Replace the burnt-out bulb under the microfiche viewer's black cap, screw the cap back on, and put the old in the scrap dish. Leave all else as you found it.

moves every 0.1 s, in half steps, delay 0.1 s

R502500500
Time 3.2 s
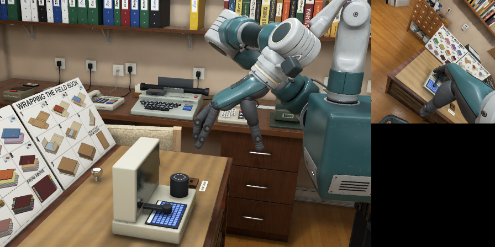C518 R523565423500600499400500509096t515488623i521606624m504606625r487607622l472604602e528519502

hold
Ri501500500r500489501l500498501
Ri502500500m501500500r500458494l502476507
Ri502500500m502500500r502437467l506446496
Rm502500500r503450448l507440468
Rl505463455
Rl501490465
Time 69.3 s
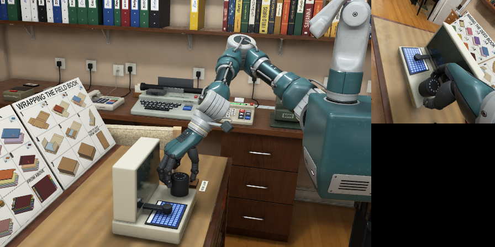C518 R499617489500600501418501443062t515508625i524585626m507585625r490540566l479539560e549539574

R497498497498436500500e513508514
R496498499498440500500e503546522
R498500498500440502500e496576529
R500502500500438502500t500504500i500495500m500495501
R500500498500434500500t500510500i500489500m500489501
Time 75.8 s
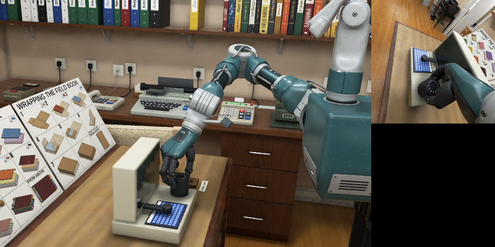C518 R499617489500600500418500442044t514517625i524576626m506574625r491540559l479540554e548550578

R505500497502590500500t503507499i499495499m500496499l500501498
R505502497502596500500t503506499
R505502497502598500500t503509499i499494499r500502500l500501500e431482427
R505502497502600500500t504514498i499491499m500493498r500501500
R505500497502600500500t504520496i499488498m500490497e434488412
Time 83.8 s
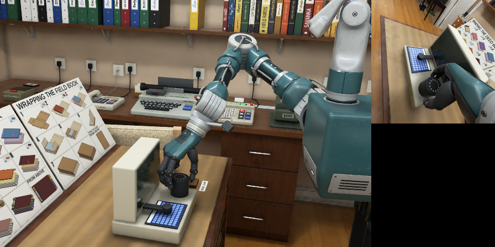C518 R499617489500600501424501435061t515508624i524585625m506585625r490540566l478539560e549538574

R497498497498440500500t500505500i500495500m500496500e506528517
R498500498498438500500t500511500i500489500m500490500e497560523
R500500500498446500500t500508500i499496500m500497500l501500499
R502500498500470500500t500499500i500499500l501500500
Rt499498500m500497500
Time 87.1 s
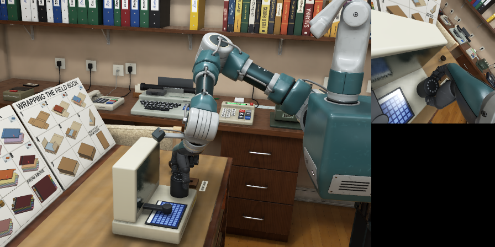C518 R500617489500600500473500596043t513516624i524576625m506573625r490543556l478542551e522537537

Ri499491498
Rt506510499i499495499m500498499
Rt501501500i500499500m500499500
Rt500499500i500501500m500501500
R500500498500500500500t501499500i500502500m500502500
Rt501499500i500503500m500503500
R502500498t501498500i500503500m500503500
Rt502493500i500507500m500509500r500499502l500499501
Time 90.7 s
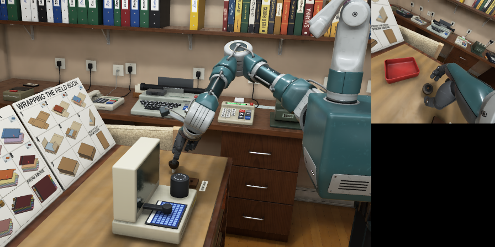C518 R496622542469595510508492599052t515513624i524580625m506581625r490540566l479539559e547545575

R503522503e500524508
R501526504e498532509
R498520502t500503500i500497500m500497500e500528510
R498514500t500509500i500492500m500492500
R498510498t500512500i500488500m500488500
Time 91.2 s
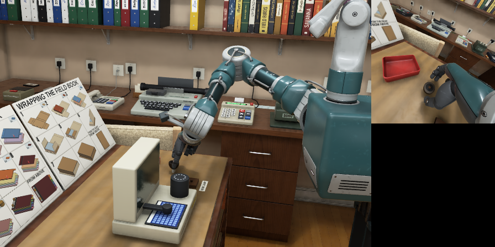C518 R495627543470595510508492599049t515515624i524578625m506579625r490540566l479539559e546551577

R500506498t500511500i500488500m500488500
R502502498t500503500i500498500m500498500
Rt501515496i499493498m500494497r500501498l500501499
Rt503531489i498486496m500488495r500500497l501500497
Rt504538483i497480493m499483492r500500497l501500497
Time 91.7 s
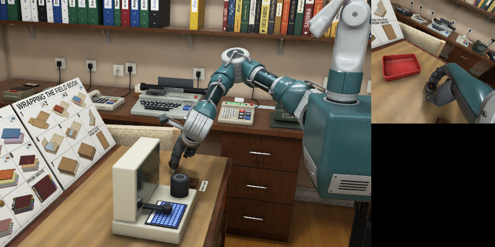C518 R495628544469595510508492599028t515525624i524569625m506568624r490541565l478539559e546552576

Rt504536484r500500497l501501497
Rt505537484i497477492m499480492r500500497l501501498
R502496498r500500497l500500498
R502490498t504536485m501482493r500500497l500500498
R502480498t504533487i498480494m501484494l500500498
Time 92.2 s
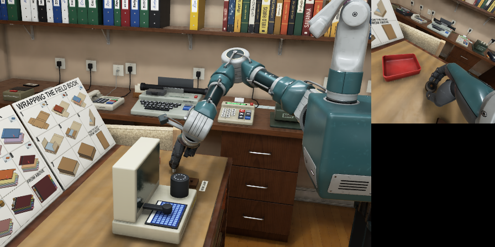C518 R495628544469595510508492599026t515527624i524568625m505567624r490540560l479540554e546551577

R502460498t503528490i498484496m500487496r500501497l500501498
R502448498t502520494i498488497m500491497l500501498
R502462498t501515496i498491498m500493498
Rt501513497i498492498m500494498r499501499l500501499
Rt501512497
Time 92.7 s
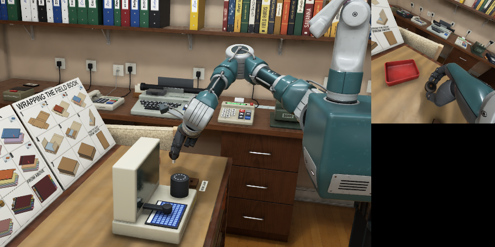C518 R495619543469595510508493599027t515525624i525568626m506567625r490541557l478541552e548548578

Rt502515496i498491498r500502499
Rt502519495i498489497m500492497
Rt502521494i498488497m500491497
R498496500t502522493
R493490504
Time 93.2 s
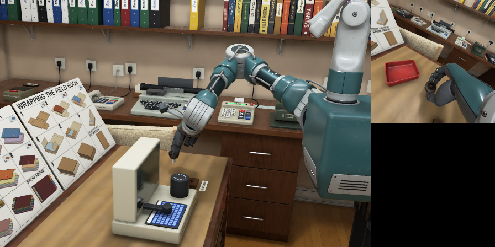C518 R495619543469595510508492599027t515525624i524568626m506567625r490543556l478542551e548548578

R475488509i498488496e502490498
R455490520
R437492528502500500500
R424496535t503524492i498486496m500489496
R422498537t503525492e481502486
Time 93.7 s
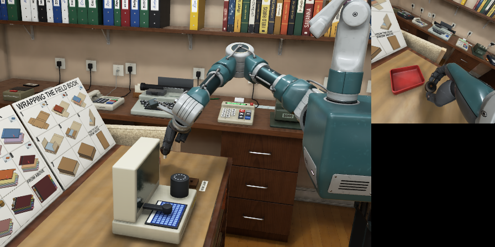C518 R483617549470595510508492599027t515526624i524568625m506567625r490543556l478542551e546548576

R430496534t503529490i498484495m500487495
R446496526502500502500t504532488i498482494m499486494
R461502519t504533487m499485494
R476520511t504532488e487530499
R491540504t503525492i497486496m500490496e491540504
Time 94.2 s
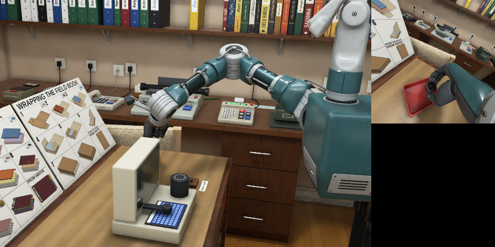C518 R468618557470595511509491599026t515526624i525568625m505567625r490543556l478542551e542550573

R500546500t503522493i497487497m500491497
R503534497t503519494i498489497m501492497
R503520497t502518495m501493498
R503512497i498489497
R502506498t502519495
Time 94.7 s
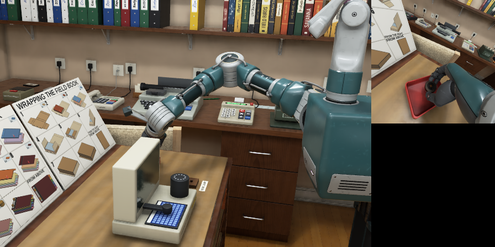C518 R467627557470595511509491599027t516525624i524568625m506567625r490543556l478542551e541555573

hold
Rt502525492i498486496m499490496
Rt503529490i498484495m499488495
Rt503532488i497482495m499486495
Rt501517496i498491498m500493498
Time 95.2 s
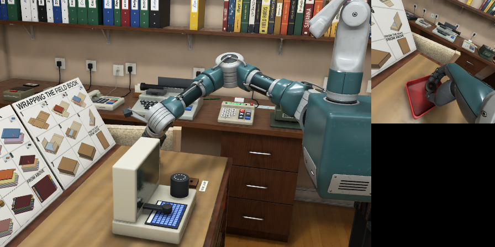C518 R467627557470595511509491599026t516526624i524568625m506566624r490543556l478542551e541555573

Rt500499500i499500500m501500500
Rt500499500i500501500m501501500
Rt500498500i500502500m500502500
Rt500498500i500502500m500502500
Rt500498500i500502500m500503500
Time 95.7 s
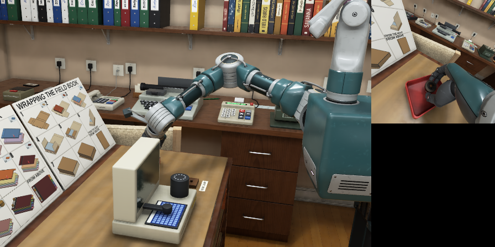C518 R467628557470595511509491599032t515523624i524571626m506569625r490543556l478542551e540556573

Rt500492500i500507500m500509500r500499504l500500502
Ri500507500m500509500l500499503
Rr500498507l501497504
Rl501498505
Rr499501503l500500503
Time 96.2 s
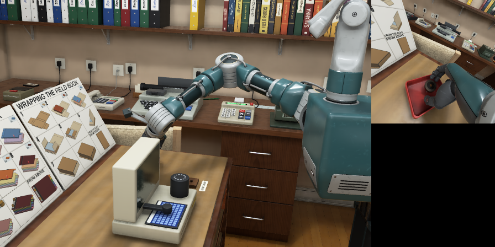C518 R467628557470595511509491599048t515515624i524578626m506579625r490541563l479539556e540556573

Rr500500502l500500503
R503492497r500500502
R509478496r500499502
R513462495l500500501
R517450492
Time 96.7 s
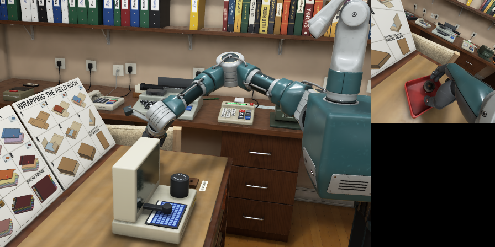C518 R468624557470595511509491599049t515515624i524578626m506579625r490541566l478539559e542554574

R522440489t500495500i500506499m500506500e518472506
R530430485t500489500i500512499m500511500e524466509
R538420486t500487500i500514500m500513500e529468512
R542416485e531470512
R539424483e526472509
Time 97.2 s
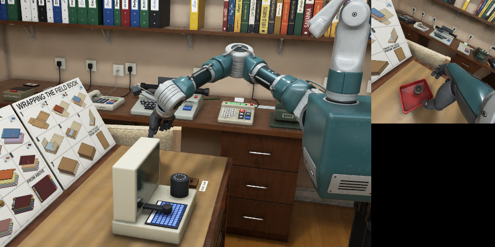C518 R476605554470595511508491599075t515502624i524593625m506592625r490541566l478539559e549546577

R532436485
R520458489
R509482496
R503496497
R502498498
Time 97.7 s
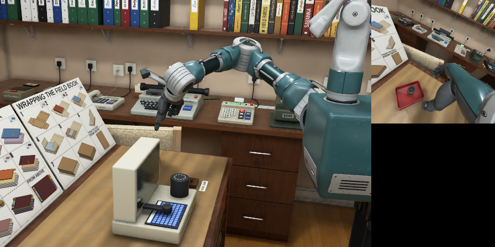C518 R481595552470595511509491599078t515501624i524593625m506593625r490541566l478539559e552542578

hold
hold
hold
hold
hold
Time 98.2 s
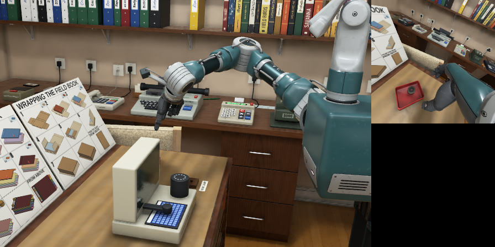C518 R481595552470595511509491599078t515501624i524593625m506593625r490541566l478539559e552542578

hold
hold
hold
hold
hold
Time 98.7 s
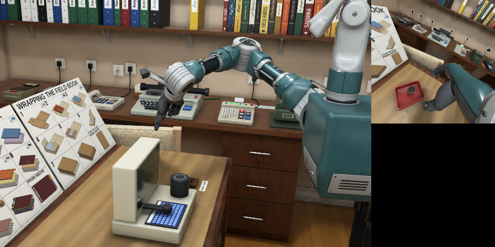C518 R481595552470595511509491599078t515501624i524593625m506593625r490541566l478539559e552542578

done
